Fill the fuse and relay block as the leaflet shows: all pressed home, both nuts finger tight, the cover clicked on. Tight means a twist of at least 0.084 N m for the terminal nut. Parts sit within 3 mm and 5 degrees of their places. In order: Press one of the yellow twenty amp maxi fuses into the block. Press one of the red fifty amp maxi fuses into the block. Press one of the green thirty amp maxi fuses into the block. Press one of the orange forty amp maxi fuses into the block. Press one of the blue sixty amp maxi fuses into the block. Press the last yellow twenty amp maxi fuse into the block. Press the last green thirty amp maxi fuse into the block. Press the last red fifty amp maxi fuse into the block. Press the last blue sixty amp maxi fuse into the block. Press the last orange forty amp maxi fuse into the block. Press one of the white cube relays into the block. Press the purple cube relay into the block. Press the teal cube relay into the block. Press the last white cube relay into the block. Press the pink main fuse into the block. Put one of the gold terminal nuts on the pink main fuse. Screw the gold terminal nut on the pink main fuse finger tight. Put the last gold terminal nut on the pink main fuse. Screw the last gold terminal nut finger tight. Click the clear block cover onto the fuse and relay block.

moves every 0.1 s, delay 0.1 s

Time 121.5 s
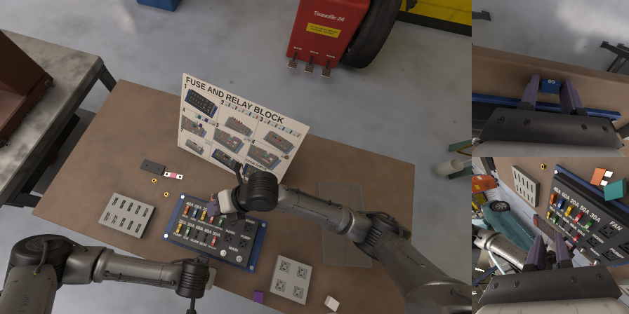C569 R485663271431571486569571514019e592650253 L474707229500600500405500530038e398633239 E489569

L503500509
L504500512
L503500511
hold
L500500502
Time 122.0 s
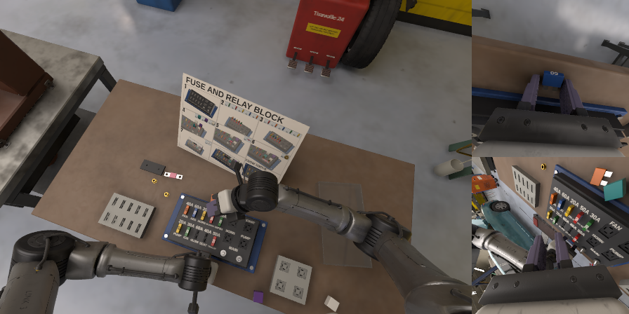C569 R485663271431571486569571514019e592650253 L476707234500600500405500530038e400632241 E489569

hold
L500500500500500500462
hold
hold
hold
hold
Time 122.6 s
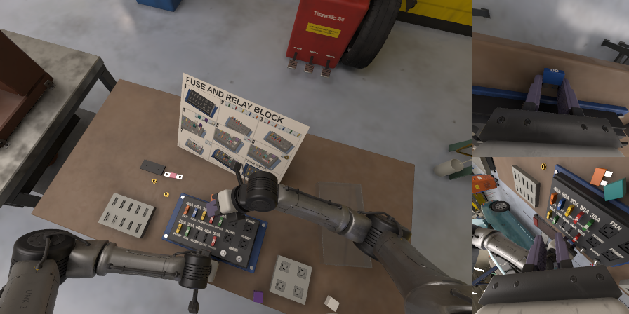C569 R485663271431571486569571514019e592650253 L476707234500600500405500530028e400632241 E489569

hold
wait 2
R498500499 L500493500
R497500499 L500483500500499500500
R494501499 L497469502500496498500
R492501499 L494460506500490496500
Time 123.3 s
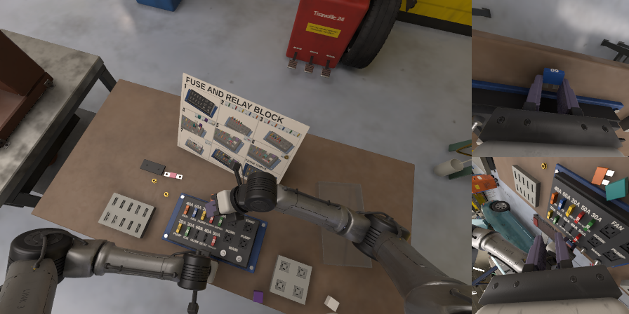C569 R484663271431571486569571514019e592651253 L476702234500600500404500529028e399631242 E489569

R488501498 L487462513500476491500
R485500497 L481472519499463486500
R481501496 L476481522497456483500
R478502495 L475486523495454481500
R476502495 L476488523492455480500
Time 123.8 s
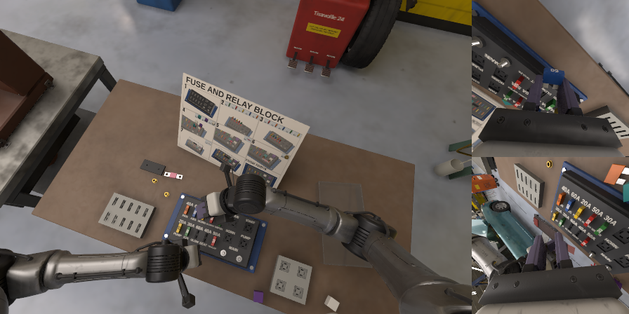C569 R476664270431571486569571514019e585652254 L467686242521598503406521474028e382621231 E489569

R475502495 L476488523489456480500
R474502495 L476488524486457480500
R474502495 L476488524483458479500
R476501495 L476487523481460479500
R478501496 L476487523479462479500
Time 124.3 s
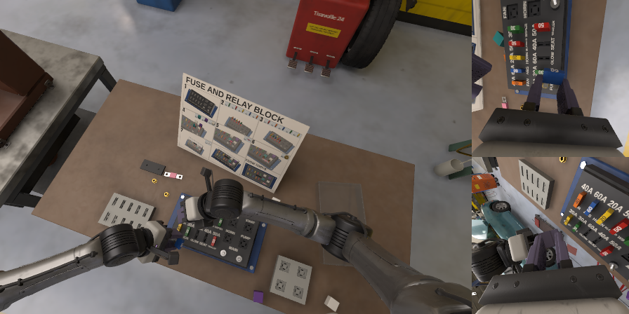C569 R462665267431571486569571514019e570655253 L454679255553584510472528408028e366607211 E489569

R481502497 L479489521480467480500
R484501497 L482491518482473483500
R488501497 L488493512486481488500
R491501498 L493495507491489492500
R494501499 L497498503495495496500
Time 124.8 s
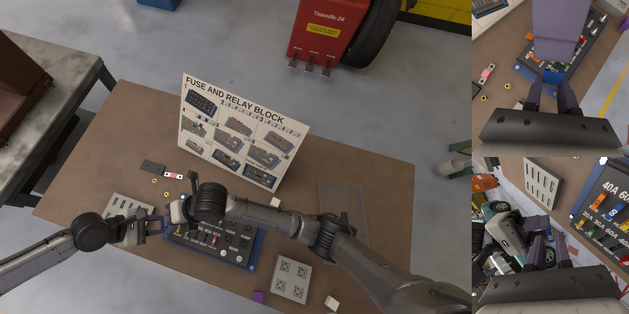C569 R454666265431571486570570514019e563655253 L445675263569571514518502402028e363602206 E489569

R496500499
R498500499 L500500500500500500500
hold
R500500500
hold
hold
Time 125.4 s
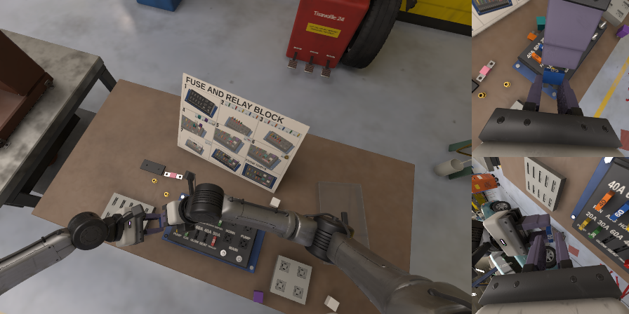C569 R453666265431571486569571514019e561655253 L445675263569571514520500402028e363601206 E489569

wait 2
R495504499
R491509498
R488511497
R489510498500500501500e494500500
R494506499
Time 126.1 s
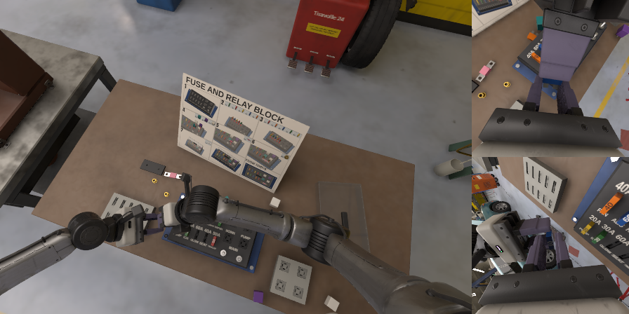C569 R449670264430571486569571514019e558655252 L445675263569571514520500402028e363602206 E489569

hold
hold
R500500499500500500481
hold
hold
hold
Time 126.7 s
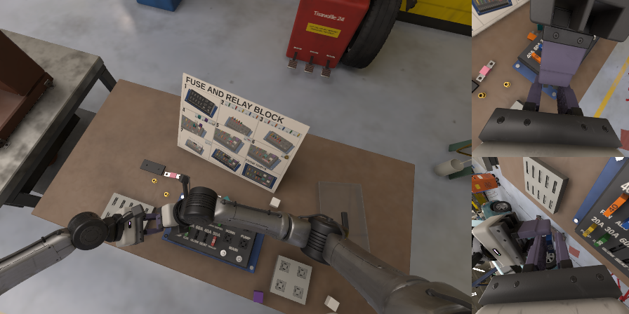C569 R448670264430570486569571514016e558655252 L445675263569571514520500402028e363601206 E489569

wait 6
L500501500500500500514
L500501500500500500512
hold
L500500500
hold
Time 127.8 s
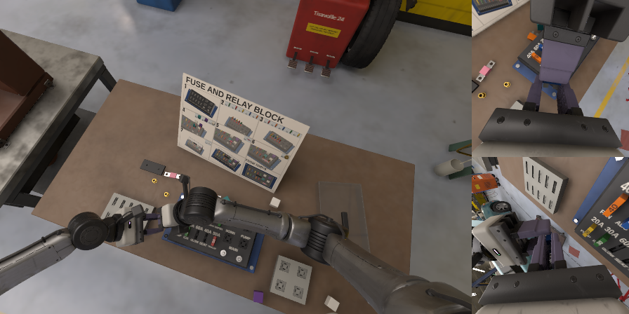C569 R448670264430570486569571514008e558655252 L445675263569571514520500402030e363601206 E489569

hold
hold
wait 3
R508500501500501498500 L495495499
R516501501499502494500 L490490499501502501504
R523506496496508483500 L488491503508510507500
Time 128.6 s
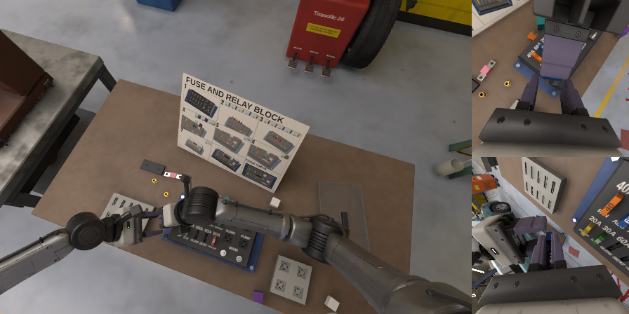C569 R451670264433573487572569513008e560655252 L443673263569571514519501402040e362600205 E489569

R526512491495514472500 L489496509515520514500
R528516487496520464500 L493503514520529519500
R530518486497523461500 L498509518521534522497e506505527
R528521486500524463500 L500513519520538523500e509507533
R524523488502521468500 L500512520518540523507e511507534
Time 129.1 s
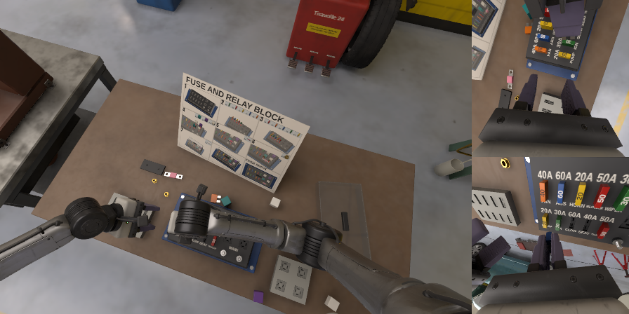C569 R465677259475597495596524483008e554656249 L440674269551585510471528409044e363599211 E489569

R515523492502513479500 L500512519515541522500e513506535
R507520496501505491500 L500512519513542521500
R503512500501501497500 L500512520509544521500
L500511519506543520500
R499500500 L500510517504540518500
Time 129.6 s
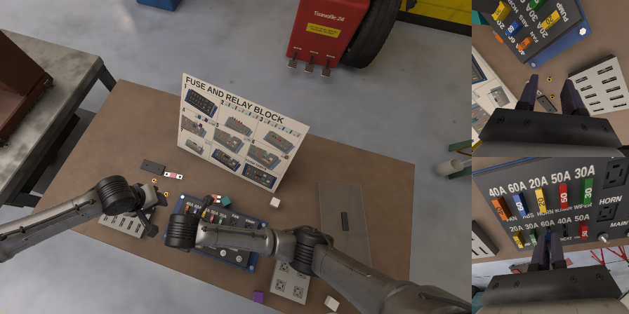C569 R470687256500600500595500468008e549656245 L440681279520598503409520465041e370603230 E489569

L500509515502535515500
L500506511500526511500
L500503507499516507500
L499502502499507503500
L500501500500502501500
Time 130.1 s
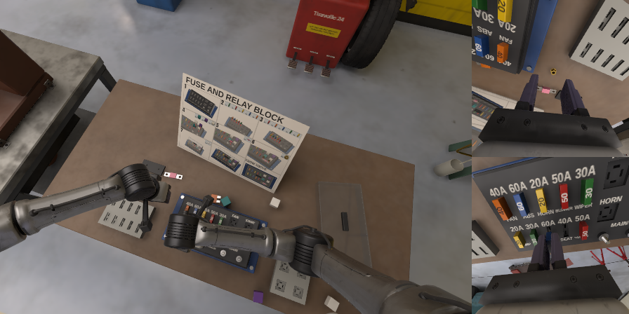C569 R470687256500600500595500468008e549656245 L440684285500600500401500513041e378603244 E489569

hold
hold
hold
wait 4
R500504500
R500509500500501500500
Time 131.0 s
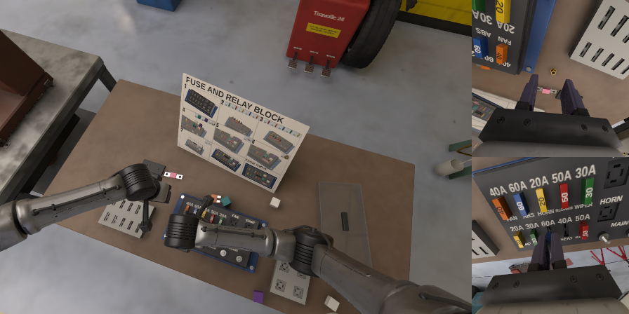C569 R470687256500600500595500468008e549656245 L440684285500600500401500513041e379603244 E489569

R500511500
R501510500
R500506500
hold
hold
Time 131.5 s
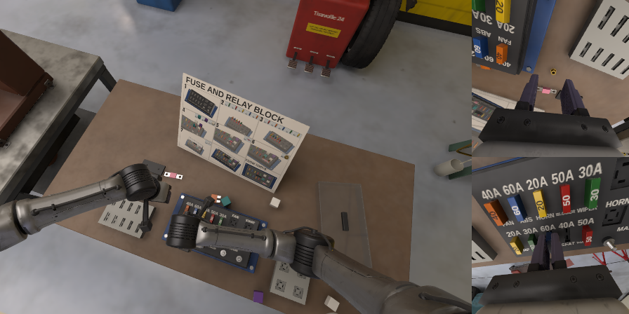C569 R470691256500600500595500468008e550657244 L440684285500600500401500513041e379603244 E489569

R500504499
R500507499
R500510500
R500511500
hold
hold
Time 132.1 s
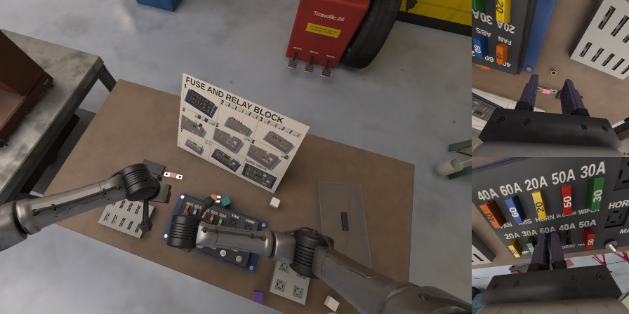C569 R470692256500600500595500468008e550657244 L440684285500600500401500513041e378603244 E489569

R500503500
R500500500
R500499500
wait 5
R500498500e501499504
hold
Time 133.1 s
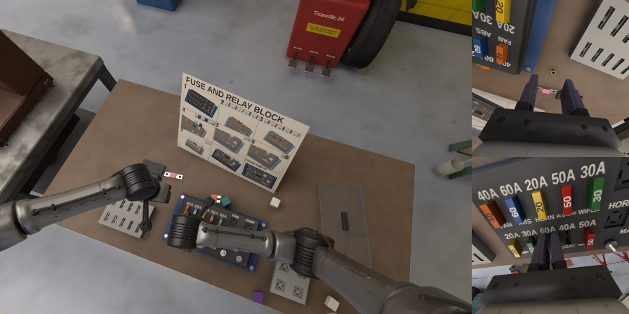C569 R470692256500600500595500468008e550657244 L440684285500600500401500513041e378603244 E489569

hold
R500498500499500500515
R500498500499500500511
hold
hold
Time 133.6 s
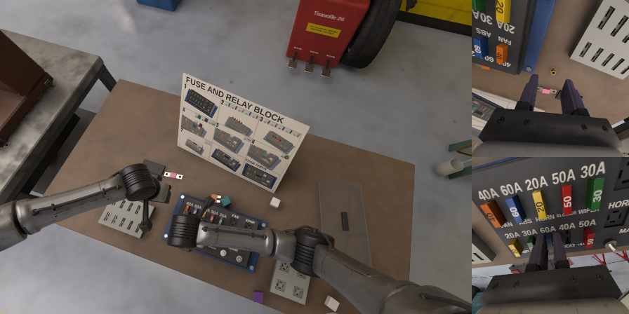C569 R470692256500600500595500468018e550657245 L440684285500600500401500513041e378603244 E489569

hold
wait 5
L500499500
L502495501
R500499500 L507492502
R500493500 L522498504
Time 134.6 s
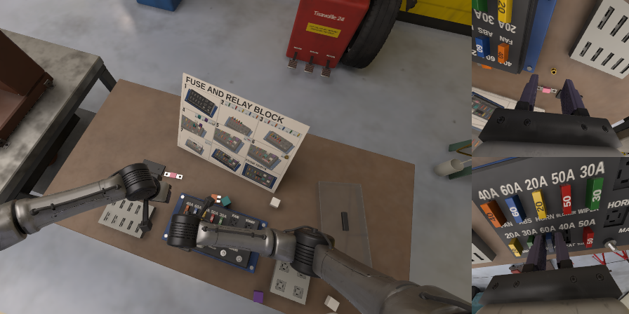C569 R470692256500600499595500468019e550657245 L441683285500600500401500513041e378603244 E489569

R502485501500500501500 L537507507
R511476505500497505500 L551514509
R522471510499493510500 L557516511
R536473517498489516500 L560518512
R545477521498486521500e571496511 L559517512
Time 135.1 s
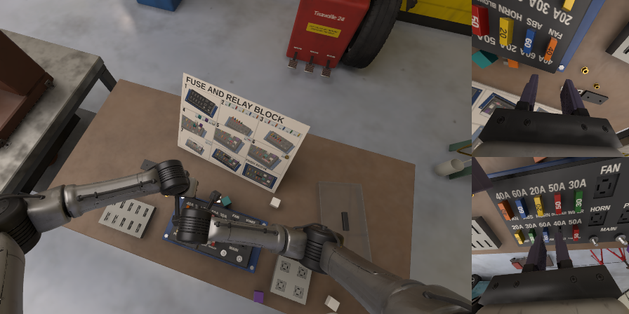C569 R478680260486599497596513476019e562657248 L466689290500600500401500513041e397612258 E489569

R551479523499484524500e582490509 L552518510
R552479523500484526500e585483505 L542518508
R551479523501485526500 L525517504
R550478523503486526500 L511514501
R544480521504488523500 L501509501
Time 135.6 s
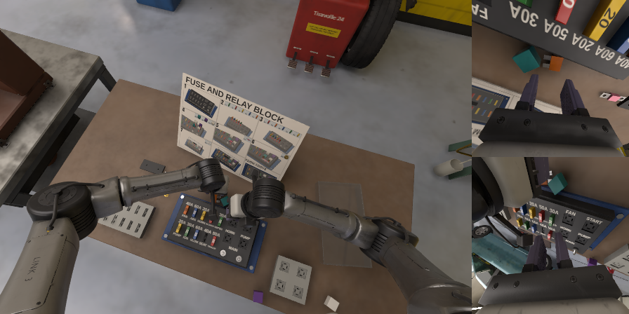C569 R502670271450586490587550500019e595651250 L484697294500600500401500513041e414619264 E489569

R537483518504490520500
R526488513503493514500
R517493508502496509500
R507497504
R502499501500500502500
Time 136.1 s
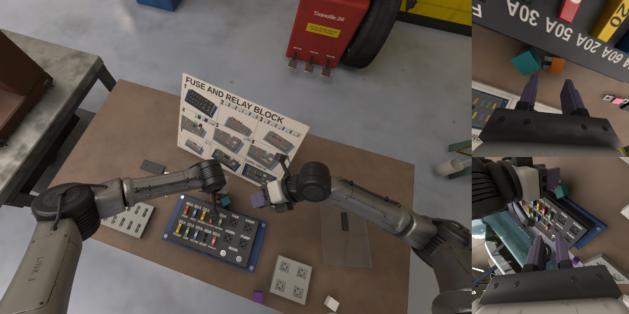C569 R516663277431571486569571514019e621637247 L484698294500600500401500513041e415621264 E489569

hold
hold
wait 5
R500501500
hold
hold
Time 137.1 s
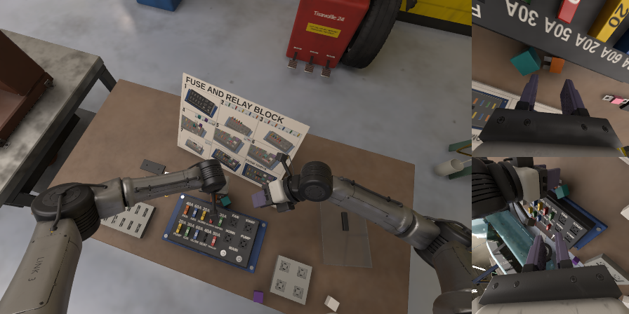C569 R517663277430570486569571513019e621637247 L484698294500600500401500513041e415621264 E489569

hold
L500508499
L500516499500501500500
L500520499
L500518500
L500512500
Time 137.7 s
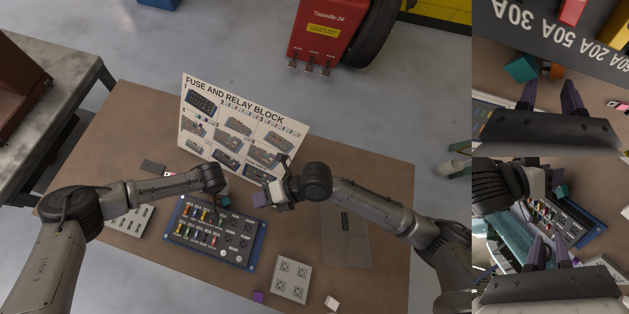C569 R517663277430570486569571513019e621637247 L484704294500600500401500514041e417624262 E489569

hold
hold
L500500501500500499460
hold
L500500500
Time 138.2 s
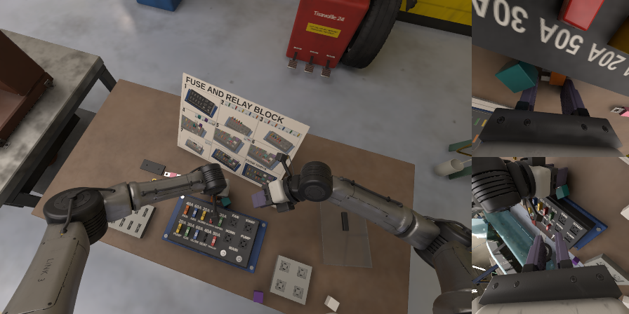C569 R516663277430570486569571513019e621637247 L484706294500600500401500514041e418624262 E489569

hold
hold
hold
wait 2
L499499501
L497498503
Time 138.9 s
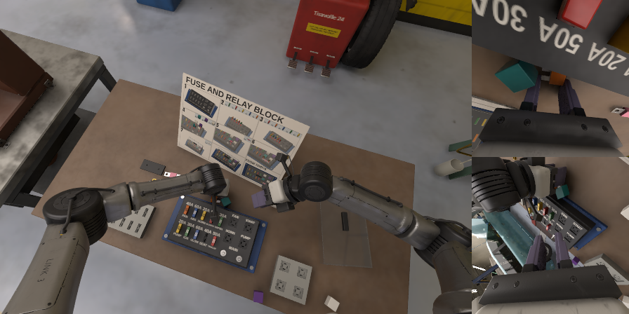C569 R517663277430570486569571513019e621637247 L484706294501600500401501514033e417624262 E489569

L497499504
L497501504500500500514
L499502503500500500510
L499501501
hold
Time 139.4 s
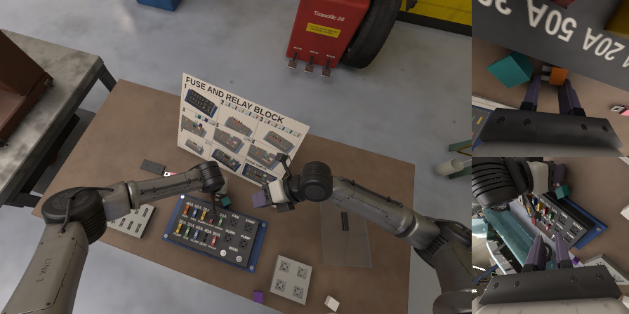C569 R517663277430570486569571513019e621637247 L483706296501600500401501514036e417624262 E489569

hold
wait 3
L500500498
L500500497500500500460
L500500497500500500460
L500500499500500500460
